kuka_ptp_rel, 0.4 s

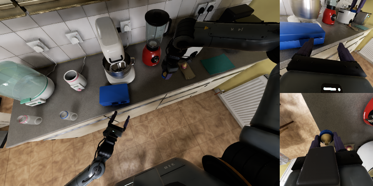R joints 118 47 -123 105 -74 15 64, 484 -295 187, 0 0 -100, 99 -16 0, 46. L joints -1 53 -69 128 34 -6 -160, 345 58 84, 76 -63 -14, -64 -77 0, 80. Torso joints 665. Base. Camera 214 -19 704, 36 -13 -92, -33 -94 0

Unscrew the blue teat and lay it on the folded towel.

R: GRIP(36.2)
L: PTP_REL {A1 -0.05, A2 0.05, A3 -0.01, A4 0.03, A5 0.03, A6 0.02, A7 -0.01}
L: GRIP(81.0)
SET_base({forward 1.2, left -117.6, turn_left 0.06})
